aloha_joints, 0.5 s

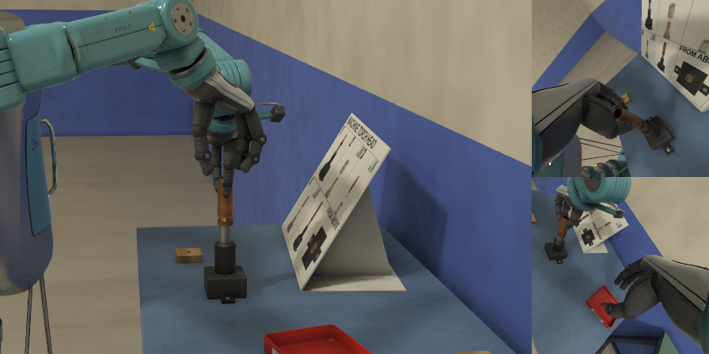R joints 130 80 -108 128 90 -64 22, 423 -287 295, 1 0 -100, 89 46 0, 40, tips 15 19 124, 24 74 125, 6 74 125. L joints 104 -12 -105 67 96 -115 168, 451 -2 194, 0 0 -100, 5 -100 0, 18, tips 15 -29 124, 23 -63 125, 6 -62 123. Torso joints 327. Base. Camera 303 -1497 545, 14 97 -22, 99 -14 2
[1.815, -0.204, -1.825, 1.165, 1.679, -2.005, 2.939, 0.19, 0.015, -0.029, 0.124, 0.023, -0.063, 0.125, 0.006, -0.062, 0.123, 2.272, 1.394, -1.892, 2.227, 1.571, -1.110, 0.388, 0.42, 0.015, 0.019, 0.124, 0.024, 0.074, 0.125, 0.006, 0.074, 0.125, 0.327, 0.000, 0.000, 0.000]

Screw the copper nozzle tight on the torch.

[1.850, 0.009, -1.795, 1.708, 1.267, -1.808, 2.384, 0.03, 0.017, -0.058, 0.112, 0.021, -0.049, 0.120, 0.006, -0.050, 0.118, 2.270, 1.395, -1.893, 2.227, 1.569, -1.108, 0.388, 0.42, 0.015, 0.019, 0.124, 0.024, 0.074, 0.125, 0.006, 0.074, 0.125, 0.328, 0.000, 0.000, 0.000]
